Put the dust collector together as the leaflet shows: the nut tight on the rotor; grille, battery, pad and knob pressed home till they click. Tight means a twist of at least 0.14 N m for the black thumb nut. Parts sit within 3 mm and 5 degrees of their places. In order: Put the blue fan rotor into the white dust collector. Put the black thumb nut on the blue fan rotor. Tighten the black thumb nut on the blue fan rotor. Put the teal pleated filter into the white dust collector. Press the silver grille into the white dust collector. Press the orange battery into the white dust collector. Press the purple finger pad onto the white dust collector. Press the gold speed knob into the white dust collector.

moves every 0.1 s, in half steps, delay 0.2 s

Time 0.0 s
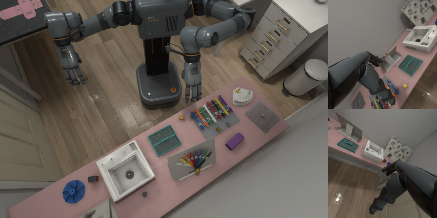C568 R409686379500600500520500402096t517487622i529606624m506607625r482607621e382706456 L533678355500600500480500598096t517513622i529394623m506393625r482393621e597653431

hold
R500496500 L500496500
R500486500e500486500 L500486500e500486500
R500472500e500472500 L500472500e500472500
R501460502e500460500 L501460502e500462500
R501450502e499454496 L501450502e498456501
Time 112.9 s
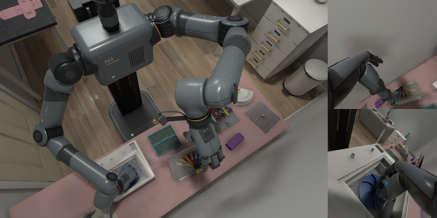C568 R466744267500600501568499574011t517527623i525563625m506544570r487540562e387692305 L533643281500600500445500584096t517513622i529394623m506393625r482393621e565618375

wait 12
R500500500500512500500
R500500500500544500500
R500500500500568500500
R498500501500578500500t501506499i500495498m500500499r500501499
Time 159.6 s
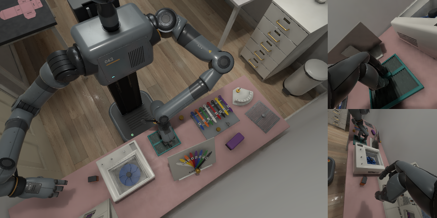C568 R401703255500600500599500487023t517519624i526573625m506544575r487540567e358690334 L511750314500600499450500587009t517470624i524445626m506444625r487460567e569663377

Lt502481494
Li499509497m500508497r500500497
Lm500508496r500500497
hold
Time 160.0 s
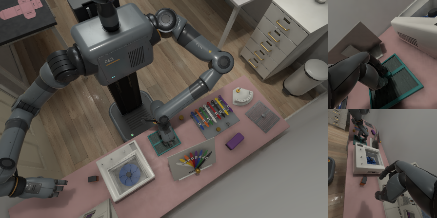C568 R401703255500600500599500487023t517519624i526573625m506544575r487540567e358690334 L511751314500600500450500587007t517467623i524444625m506444624r487460563e569663377

L500498500r500500497
L501486502
L502470501
L501454498r500499498
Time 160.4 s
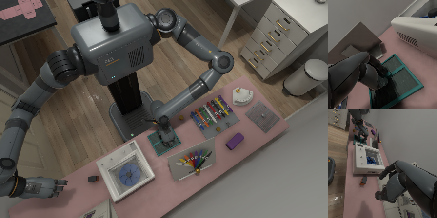C568 R401703255500600500599500487023t517519624i526573625m506544575r487540567e358690334 L511749314500600500450500587007t517467623i524444625m506444624r487460560e569663377

L497442497
L494436495
L492436494502498499500r500499498
L491438490
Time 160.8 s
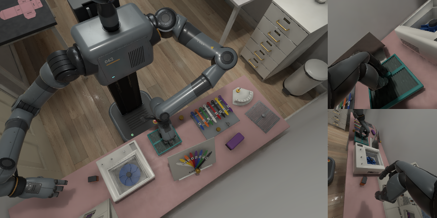C568 R401703255500600500599500487023t517519624i526573625m506544575r487540567e358690334 L511738314500600499450501587007t517467623i524444625m506444624r487459558e571656377

L488440489
L483448484
L475458480500498500500
L466474470
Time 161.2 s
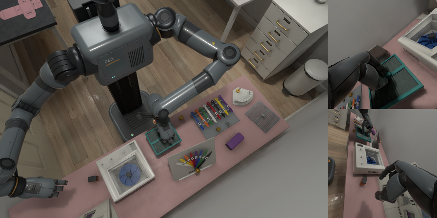C568 R401703255500600500599500487023t517519624i526573625m506544575r487540567e358690334 L508725311500600500450500586007t517467623i524444625m506444624r487458556e570650375

L458488464
L453494460
L450496458500498500500
L450496458
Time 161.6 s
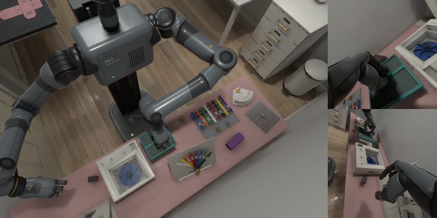C568 R401703255500600500599500487023t517519624i526573625m506544575r487540567e358690334 L500721304500600500449500586007t517467623i524444625m506444624r487458556e563650366

L450494458
L451494460
L451496460e453514466
L451496460
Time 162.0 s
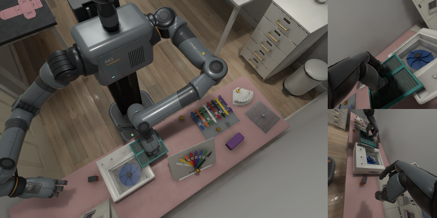C568 R401703255500600500599500487023t517519624i526573625m506544575r487540567e358690334 L489720295500600501448500585007t517467623i524444625m506444624r487458556e553652356

L453498460
L455498459498498501500
L456498457
L461500451
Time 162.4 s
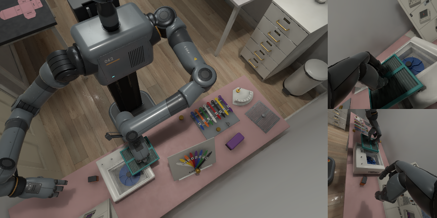C568 R401703255500600500599500487023t517519624i526573625m506544575r487540567e358690334 L478720286500600501448500585007t517467623i524444625m506444624r487458556e542654349

L466500447
L470502446m500507497r500499500
L472504448
L477508457
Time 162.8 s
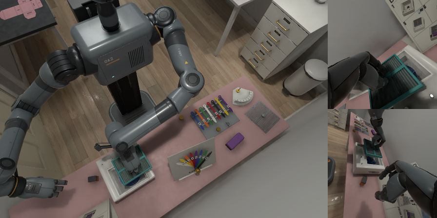C568 R401703255500600500599500487023t517519624i526573625m506544575r487540567e358690334 L470720275500600501447500585007t517467623i524444625m506444624r486458556e530655345

L485512469
L495514483
L500516494e494516502
L500512500
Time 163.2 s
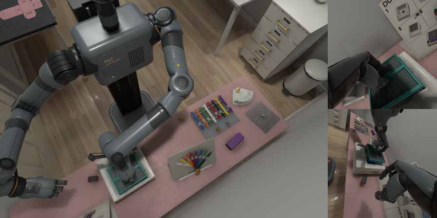C568 R401703255500600500599500487023t517519624i526573625m506544575r487540567e358690334 L467723267500600500447500585007t517467623i524444625m506444624r486457556e522656343

L501506502
hold
L500500500
hold
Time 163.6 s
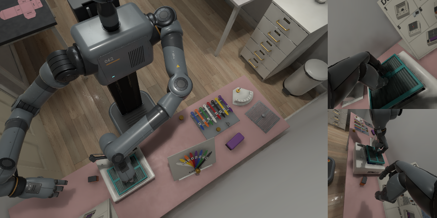C568 R401703255500600500599500487023t517519624i526573625m506544575r487540567e358690334 L467725267500600500447500585007t517467623i524444625m506444624r486457556e522658343

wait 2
L500504500
L500508500500502500500
L500512500
L500512500498502501500
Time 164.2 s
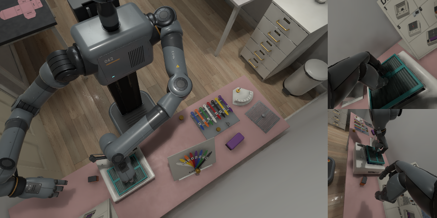C568 R401703255500600500599500487023t517519624i526573625m506544575r487540567e358690334 L467726267500600500448500585007t517467623i524444625m506444624r486457556e522658343

L500510500
L500510500
L500510500
L501510502
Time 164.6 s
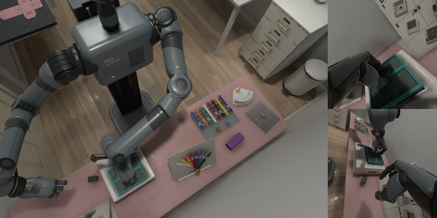C568 R401703255500600500599500487023t517519624i526573625m506544575r487540567e358690334 L467728267500600499449501586007t517467623i524444625m506444624r486457556e522659343

L501510502
L500510500
L502512499
L500512500e498496499
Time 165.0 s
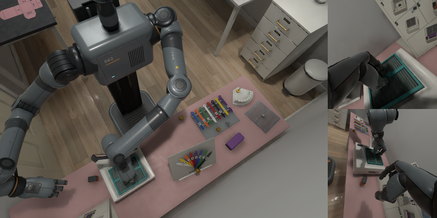C568 R401703256500600500599500487023t517519624i526573625m506544575r487540567e358690334 L467731267500600499449501586007t517467623i524444625m506444624r486457556e521660344

L500510500
L500508500e497492497
L502510499
L502510499
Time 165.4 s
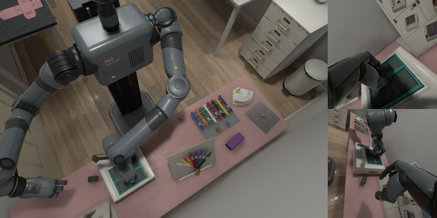C568 R401703255500600500599500487023t517519624i526573625m506544575r487540567e358690334 L467733267500600499449501586007t517467623i524444625m506444624r486457556e521660343

L502510499
L502512499
L500510500
L500510500
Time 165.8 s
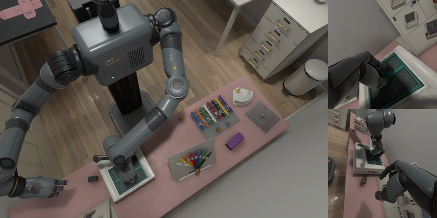C568 R401703255500600500599500487023t517519624i526573625m506544575r487540567e358690334 L467735267500600499449501586007t517467623i524444625m506444624r486457556e520660343

L500512500
L502510499
L500500500
hold
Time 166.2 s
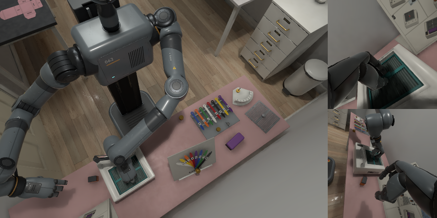C568 R401703256500600500599500487023t517519624i526573625m506544575r487540567e358690334 L467737267500600499449501586006t517467623i524444625m506444624r486457556e520661343

L500500500
hold
hold
hold
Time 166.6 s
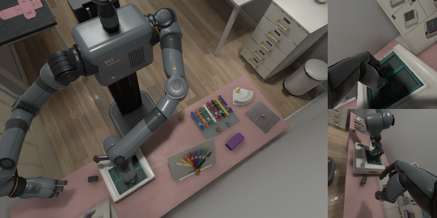C568 R401703255500600500599500487023t517519624i526573625m506544575r487540567e358690334 L467736267500600499449501586006t517467623i524444625m506444624r486457556e520661343

hold
L500502500
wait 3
L500504500
hold
hold
L500500500
hold
hold
Lt503482494m500506498
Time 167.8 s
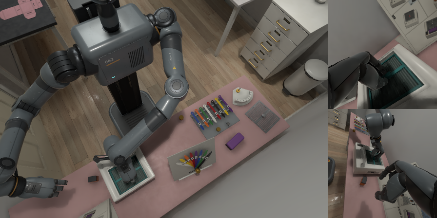C568 R401703255500600500599500487023t517519624i526573625m506544575r487540567e358690334 L467736267500600499449501586006t517467623i524444625m506444624r486457556e520661343

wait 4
Lt502487496i499507498m500504498
Lt500496499i500502499m500501499
Lt500501500i500499500m500499500
Lt500501500i500499500m500499500
Lt500502500i500498500m500498500
Lt500502500i500497500m500497500
Lt500506500i501491500m500492500r500501502
Lt500511500i501486499m500489500r500502506
Lt500512500i501486499r500503507
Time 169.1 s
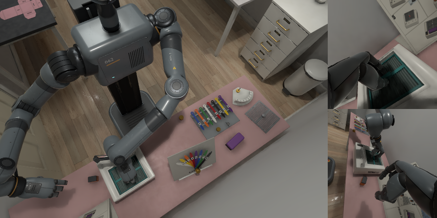C568 R401703255500600500599500487023t517519624i526573625m506544575r487540567e358690334 L467736267500600499449501586013t517470623i525441625m506441625r486457556e520661343

Lt500509500i501492500r500502506
Lt500506500i500500501r500500505
Lt500498500i500501501
Lt500493500m500501500
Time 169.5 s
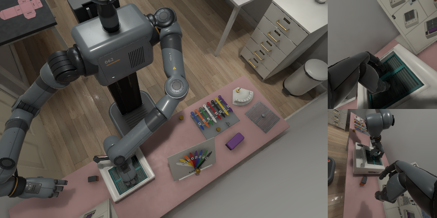C568 R401703255500600500599500487023t517519624i526573625m506544575r487540567e358690334 L467737267500600499449501586037t517482623i526427624m506431625r487460564e520661343

Lt501486498i500503499m500504498r500500499
Lt501481496i500506498m500508497r500500497
Lt501483496i499507498
Lt499506502i500500501m500496502r500500502
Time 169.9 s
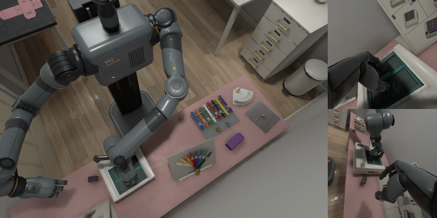C568 R401703255500600500599500487023t517519624i526573625m506544575r487540567e358690334 L467736267500600499449501586025t517473623i526430625m506433624r487459566e520661343

Lt499511502i500497501
Lt500515503i501494501m500491502
Lt500513501i501491500m500490500
L500502500t500511500i501493500
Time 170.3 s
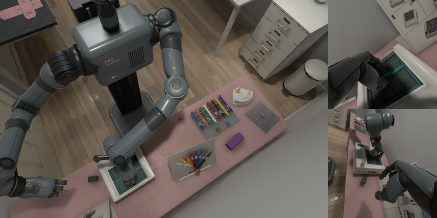C568 R401703255500600500599500487023t517519624i526573625m506544575r487540567e358690334 L467737267500600499449501586026t517474623i526431625m506432625r487459566e520661343

Lt500508500
Lt500505500
Lt500503500
hold
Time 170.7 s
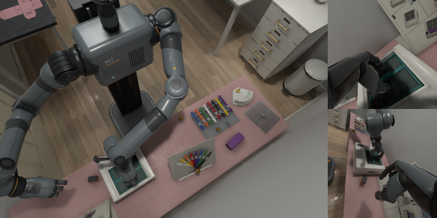C568 R401703255500600500599500487023t517519624i526573625m506544575r487540567e358690334 L467737267500600499449501586045t517485624i526423625m506423624r487459567e520661343

Lt500501500
hold
Lt501500500
hold
L500496500t500499500
L500478500
L502454499t500495500i500502500m500502500r500500499
L507430504t500491499i500504500m500504499r500500497
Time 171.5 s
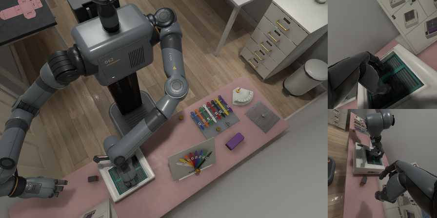C568 R401703255500600500599500487023t517519624i526573625m506544575r487540567e358690334 L467735267500600499449500586046t517485624i526423625m506423624r487459567e520660343

L512418513t500499500i500499500m500500501r500501500
L524416524500496500500i500498500m500499500r500500501
L535420534502492501500
L545430541502492499500m500499500e561468517
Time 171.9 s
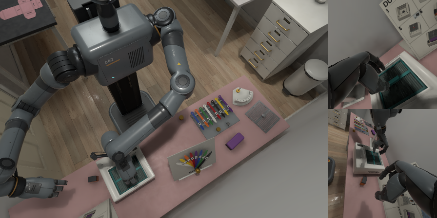C568 R401703255500600500599500487023t517519624i526573625m506544575r487540567e358690334 L469718270500600499448501585041t517482623i526424625m506424625r487460566e527651343

L551436546502492499500
L556438548502490499500
L560440547502490499500
L566452547502490499500
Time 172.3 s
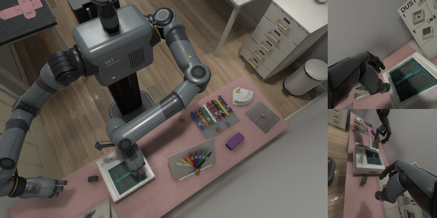C568 R401703255500600500599500487023t517519624i526573625m506544575r487540567e358691333 L480704279500600499442501582043t517483624i526423625m506423625r487459567e540643348

L572462546502488499500
L580478545502486499500
L586492544502486499500
L590498542502486499500e560502555
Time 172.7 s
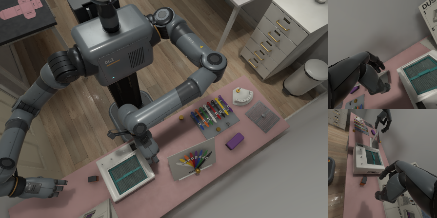C568 R401703255500600500599500487023t517519624i526573625m506544575r487540567e358691333 L495695289500600499436501577043t517483624i526423625m506423625r487459567e554638357

L589500541502484499500
L589502541500484500500
L590502542500486500500
L589498541502486499500
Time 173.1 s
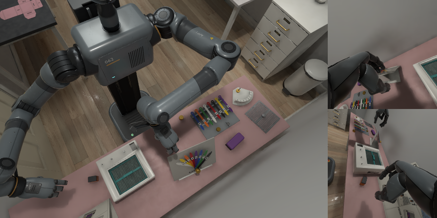C568 R401703255500600500599500487023t517519624i526573625m506544575r487540567e358690334 L514695298500600499427500569043t517483624i526423625m506423625r487459567e567638370

L589498541502486499500
L588500539502486499500
L589502541502486499500
L590502542500486500500
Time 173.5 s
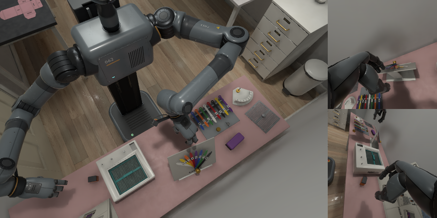C568 R401703255500600500599500487023t517519624i526573625m506544575r487540567e358690334 L534695307500600499421500561043t517483624i526423625m506423625r487459567e575636386

L588500543500486500500
L586500544500486500500
L586502544500486500500
L588500543502486499500
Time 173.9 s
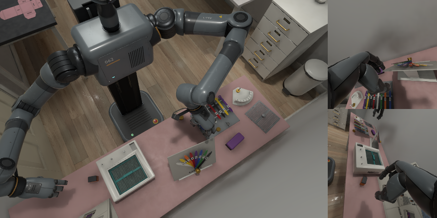C568 R401703255500600500599500487023t517519624i526573625m506544575r487540567e358690334 L553695316499600499415500552043t517483624i526423625m506423625r487459567e580634404

L590498542502484499500
L592498542500484500500
L592500542500486500500
L592500542500486500500
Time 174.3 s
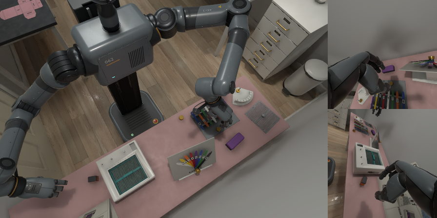C568 R401703255500600500599500487023t517519624i526573625m506544575r487540567e358690334 L572695325499600500409500542043t517483624i526423625m506423625r487459567e580632419

L591500540499486498500
L591504540499486498500
L590512538500486500500
L589516534500486500500
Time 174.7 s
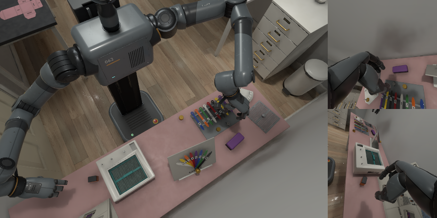C568 R401703255500600500599500487023t517519624i526573625m506544575r487540567e358690334 L592696334500600499406500533043t517483624i526423625m506423625r487459567e578630430

L589520528500486500500
L592524523500486500500
L594526520499486498500
L592526521499488498500
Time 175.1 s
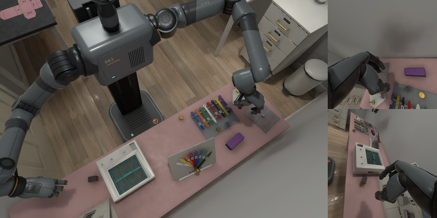C568 R401703255500600500599500487023t517519624i526573625m506544575r487540567e358690334 L612700341499600499403499523043t517483624i526423625m506423625r487459567e577632433

L592526521499488498500
L592526523499486498500
L592526523500486500500e508514477
L590532524500486500500
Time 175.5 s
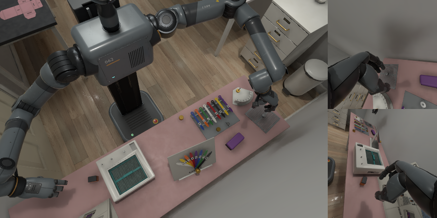C568 R401703255500600500599500487023t517519624i526573625m506544575r487540567e358690334 L632706345500600499401500513043t517483624i526423625m506423625r487459567e579635430

L583540521499488498500
L572554518499492498500
L563560515499494498500
L550564513499496498500
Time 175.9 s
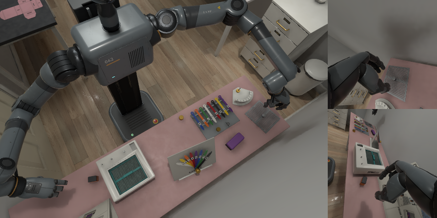C568 R401703255500600500599500487023t517519624i526573625m506544575r487540567e358690334 L650714350499600500400499505043t517483624i526423625m506423625r487459567e580640424

L538560510499496498500
L525546507
L513530502
L506516500
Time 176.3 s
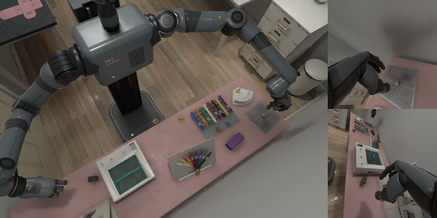C568 R401703255500600500599500487023t517519624i526573625m506544575r487540567e358690334 L659727352499600500400499502043t517483624i526423625m506423625r487459567e581648418

L502506499
hold
L500500500
hold
